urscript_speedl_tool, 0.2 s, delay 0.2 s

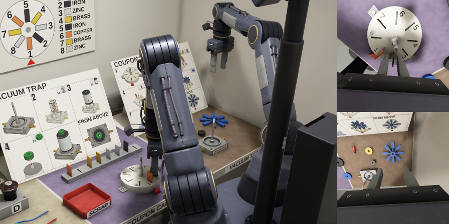R 229 689 1780, 0 100 0, 71 0 70, 50. L -3 878 1326, 0 100 0, 2 0 100, 20. Base. Camera 930, 2 45 89, 100 -5 0

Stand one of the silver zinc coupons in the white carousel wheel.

speedl(in_tool([0.000, 0.000, 0.000, 0.00, 0.00, 0.00]), a=5) # right
rq_move(140) # right
speedl(in_tool([0.005, 0.005, -0.099, 0.01, 0.00, 0.04]), a=5) # left
rq_move(209) # left
set_base([0.000, 0.000, 0.00])
